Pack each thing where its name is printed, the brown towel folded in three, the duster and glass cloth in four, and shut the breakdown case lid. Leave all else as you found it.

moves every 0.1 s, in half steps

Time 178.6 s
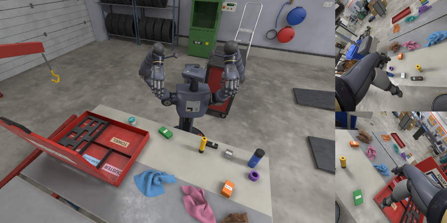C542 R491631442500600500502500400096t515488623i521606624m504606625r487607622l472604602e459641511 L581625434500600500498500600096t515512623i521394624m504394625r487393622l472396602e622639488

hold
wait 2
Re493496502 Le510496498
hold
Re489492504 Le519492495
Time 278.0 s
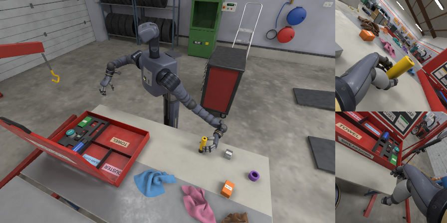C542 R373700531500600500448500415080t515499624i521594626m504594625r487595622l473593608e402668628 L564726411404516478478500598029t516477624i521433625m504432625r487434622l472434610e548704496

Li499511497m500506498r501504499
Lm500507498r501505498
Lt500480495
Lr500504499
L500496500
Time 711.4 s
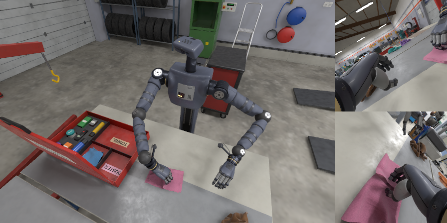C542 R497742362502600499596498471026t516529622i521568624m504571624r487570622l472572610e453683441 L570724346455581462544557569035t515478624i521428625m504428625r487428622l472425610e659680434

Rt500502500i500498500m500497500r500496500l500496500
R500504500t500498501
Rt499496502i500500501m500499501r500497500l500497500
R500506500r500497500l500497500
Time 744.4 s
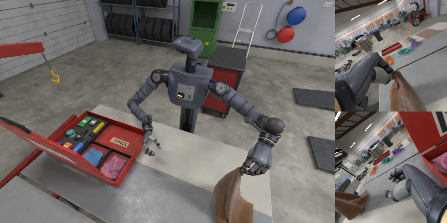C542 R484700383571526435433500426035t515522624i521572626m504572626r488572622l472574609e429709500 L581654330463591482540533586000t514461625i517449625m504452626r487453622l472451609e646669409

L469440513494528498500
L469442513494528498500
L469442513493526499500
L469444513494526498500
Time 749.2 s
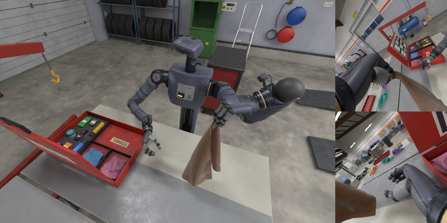C542 R484700383571526435433500426035t515522624i521572626m504572626r488572622l472574609e429709500 L547600349463593502593537496000t515461625i517450625m504453626r487453622l472451609e600629386

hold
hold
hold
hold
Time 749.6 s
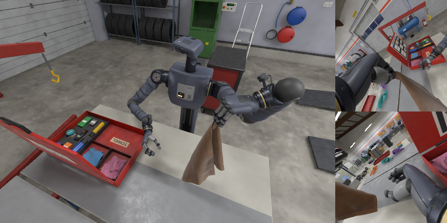C542 R484700383571526435433500426035t515522624i521572626m504572626r488572622l472574609e429709500 L547600349463593502593537496000t515461625i517450625m504453626r487453622l472451609e600629386

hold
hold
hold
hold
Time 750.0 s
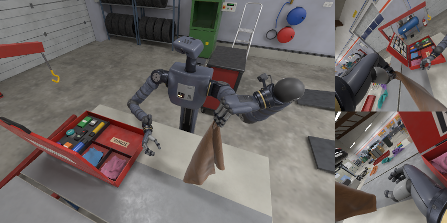C542 R484700383571526435433500426035t515522624i521572626m504572626r488572622l472574609e429709500 L547600349463593502593537496000t515461625i517450625m504453626r487453622l472451609e600629386

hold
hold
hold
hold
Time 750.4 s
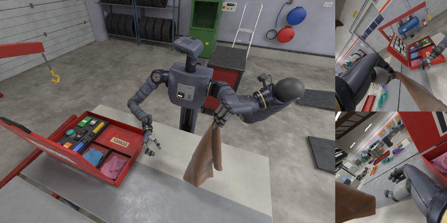C542 R484700383571526435433500426035t515522624i521572626m504572626r488572622l472574609e429709500 L547600349463593502593537496000t515461625i517450625m504453626r487453622l472451609e600629386

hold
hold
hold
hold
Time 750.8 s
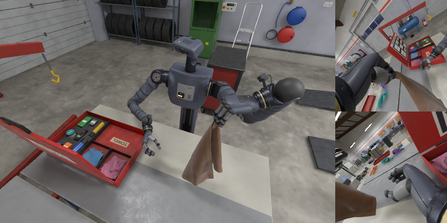C542 R484700383571526435433500426035t515522624i521572626m504572626r488572622l472574609e429709500 L547600349463593502593537496000t515461625i517450625m504453626r487453622l472451609e600629386

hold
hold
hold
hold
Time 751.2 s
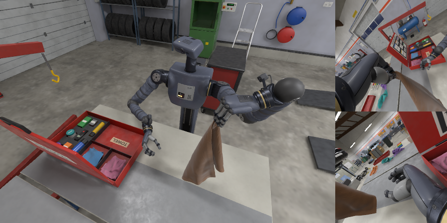C542 R484700383571526435433500426035t515522624i521572626m504572626r488572622l472574609e429709500 L547600349463593502593537496000t515461625i517450625m504453626r487453622l472451609e600629386

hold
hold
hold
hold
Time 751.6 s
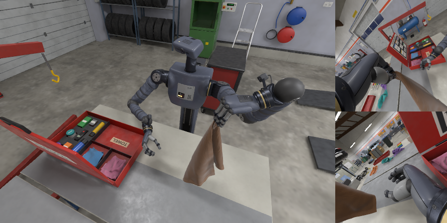C542 R484700383571526435433500426035t515522624i521572626m504572626r488572622l472574609e429709500 L547600349463593502593537496000t515461625i517450625m504453626r487453622l472451609e600629386

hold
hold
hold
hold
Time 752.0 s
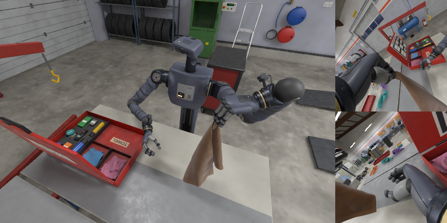C542 R484700383571526435433500426035t515522624i521572626m504572626r488572622l472574609e429709500 L547600349463593502593537496000t515461625i517450625m504453626r487453622l472451609e600629386

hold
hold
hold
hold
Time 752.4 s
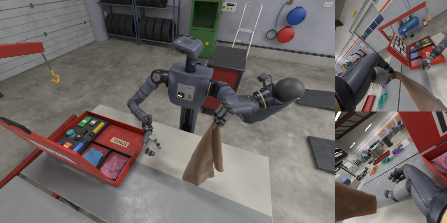C542 R484700383571526435433500426035t515522624i521572626m504572626r488572622l472574609e429709500 L547600349463593502593537496000t515461625i517450625m504453626r487453622l472451609e600629386

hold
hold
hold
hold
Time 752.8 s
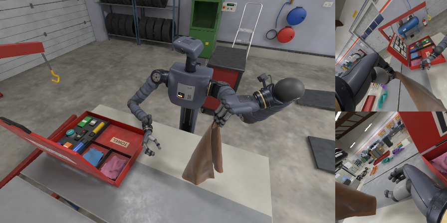C542 R484700383571526435433500426035t515522624i521572626m504572626r488572622l472574609e429709500 L547600349463593502593537496000t515461625i517450625m504453626r487453622l472451609e600629386

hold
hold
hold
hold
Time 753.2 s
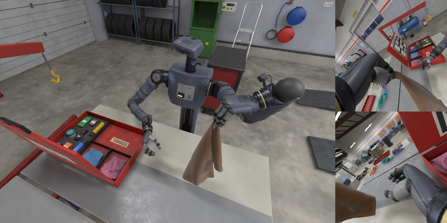C542 R484700383571526435433500426035t515522624i521572626m504572626r488572622l472574609e429709500 L547600349463593502593537496000t515461625i517450625m504453626r487453622l472451609e600629386

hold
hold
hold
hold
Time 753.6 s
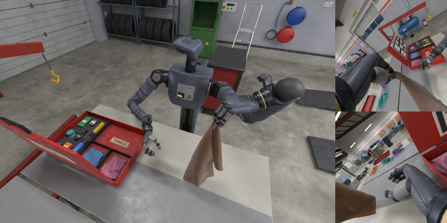C542 R484700383571526435433500426035t515522624i521572626m504572626r488572622l472574609e429709500 L547600349463593502593537496000t515461625i517450625m504453626r487453622l472451609e600629386

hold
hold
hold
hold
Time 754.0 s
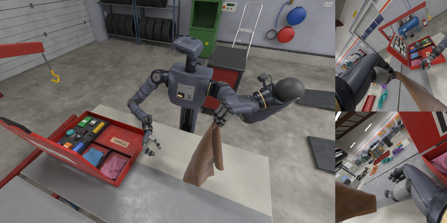C542 R484700383571526435433500426035t515522624i521572626m504572626r488572622l472574609e429709500 L547600349463593502593537496000t515461625i517450625m504453626r487453622l472451609e600629386

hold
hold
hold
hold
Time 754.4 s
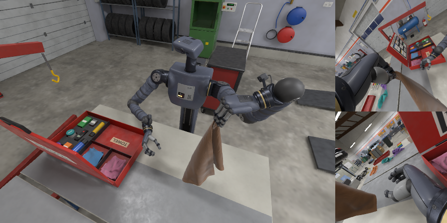C542 R484700383571526435433500426035t515522624i521572626m504572626r488572622l472574609e429709500 L547600349463593502593537496000t515461625i517450625m504453626r487453622l472451609e600629386

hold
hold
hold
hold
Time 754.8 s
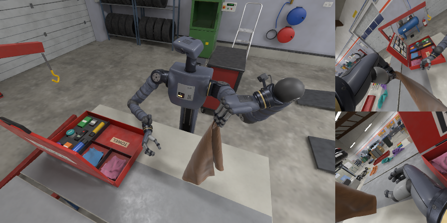C542 R484700383571526435433500426035t515522624i521572626m504572626r488572622l472574609e429709500 L547600349463593502593537496000t515461625i517450625m504453626r487453622l472451609e600629386

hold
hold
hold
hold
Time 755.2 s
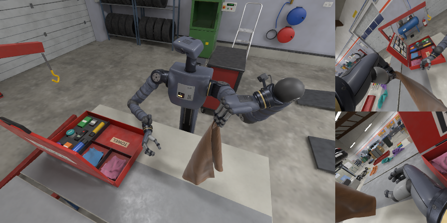C542 R484700383571526435433500426035t515522624i521572626m504572626r488572622l472574609e429709500 L547600349463593502593537496000t515461625i517450625m504453626r487453622l472451609e600629386

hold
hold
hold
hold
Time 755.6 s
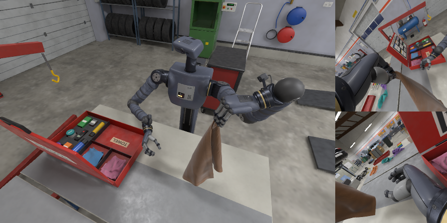C542 R484700383571526435433500426035t515522624i521572626m504572626r488572622l472574609e429709500 L547600349463593502593537496000t515461625i517450625m504453626r487453622l472451609e600629386

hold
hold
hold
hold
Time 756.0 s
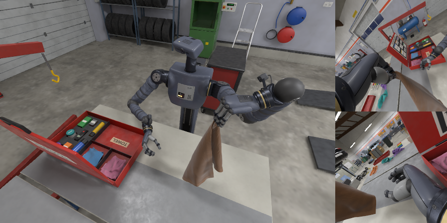C542 R484700383571526435433500426035t515522624i521572626m504572626r488572622l472574609e429709500 L547600349463593502593537496000t515461625i517450625m504453626r487453622l472451609e600629386

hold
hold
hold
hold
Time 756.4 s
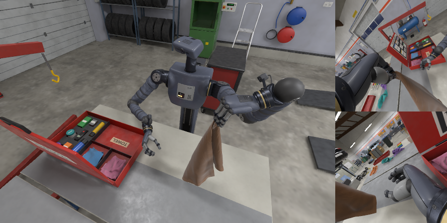C542 R484700383571526435433500426035t515522624i521572626m504572626r488572622l472574609e429709500 L547600349463593502593537496000t515461625i517450625m504453626r487453622l472451609e600629386

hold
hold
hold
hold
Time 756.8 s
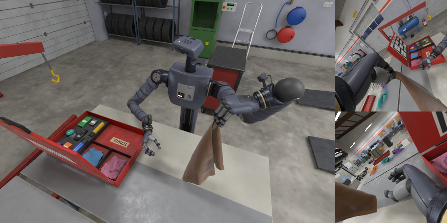C542 R484700383571526435433500426035t515522624i521572626m504572626r488572622l472574609e429709500 L547600349463593502593537496000t515461625i517450625m504453626r487453622l472451609e600629386

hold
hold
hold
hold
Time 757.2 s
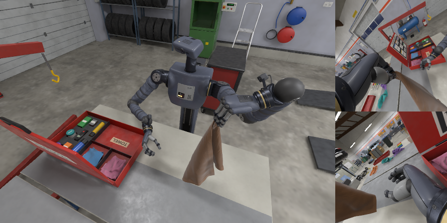C542 R484700383571526435433500426035t515522624i521572626m504572626r488572622l472574609e429709500 L547600349463593502593537496000t515461625i517450625m504453626r487453622l472451609e600629386

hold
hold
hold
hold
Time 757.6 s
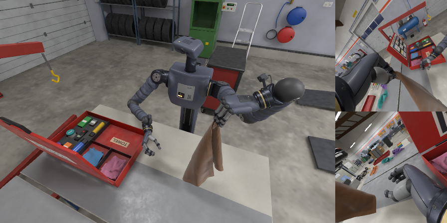C542 R484700383571526435433500426035t515522624i521572626m504572626r488572622l472574609e429709500 L547600349463593502593537496000t515461625i517450625m504453626r487453622l472451609e600629386

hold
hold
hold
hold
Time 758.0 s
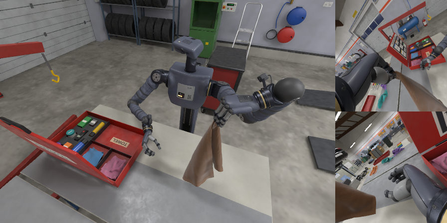C542 R484700383571526435433500426035t515522624i521572626m504572626r488572622l472574609e429709500 L547600349463593502593537496000t515461625i517450625m504453626r487453622l472451609e600629386

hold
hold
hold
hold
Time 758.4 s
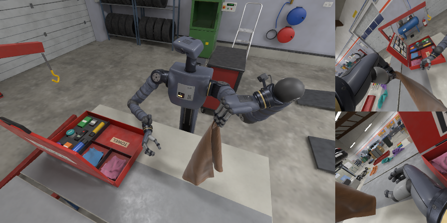C542 R484700383571526435433500426035t515522624i521572626m504572626r488572622l472574609e429709500 L547600349463593502593537496000t515461625i517450625m504453626r487453622l472451609e600629386

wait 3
L499498502
R500492500e497490500 L499492502e502490501
R500478500e497476500 L500478500e503476500
R499462502e500462500 L502462501e502462501
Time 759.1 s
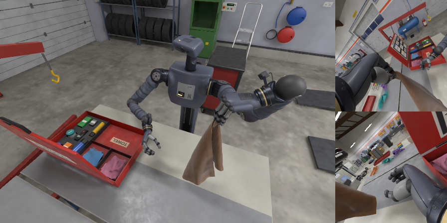C542 R484697382571526435433500426035t515522624i521572626m504572626r488572622l472574609e429706500 L547597349463593502593537496000t515461625i517450625m504453626r487453622l472451609e601626386

R500452503e498456499 L502452501e499452502
R500446503e497454497 L502446501e495446503
R500452500e498458499 L499452502e496452502
R498458499e500460500 L499458502e500458500
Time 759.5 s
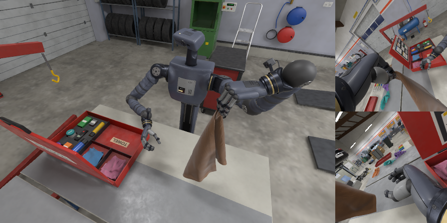C542 R484687383571526435433499426035t515522624i521572626m504572626r488572622l472574609e429697500 L547587349463593502593537496000t515461625i517450625m504453626r487453622l472451609e600615387

R500460500e500460500 L500460500e500460500
R502462501e500460500 L500460500e500460500
R502464501e502460501 L502462501e500462500
R500466500e503462503 L502464501e503466500
